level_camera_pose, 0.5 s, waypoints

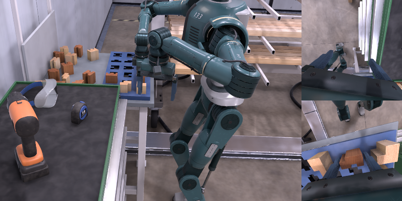R -16 778 1491, -1 100 0, 0 0 -100, 70. L 46 592 1023, 0 100 0, -96 0 29, 110. Base. Camera 825, 2 52 85, 100 -4 0
R496695623499600500500500400070 L511648506500600500404500529110 B500500500

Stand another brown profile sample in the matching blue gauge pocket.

R489681621497600500499500400067
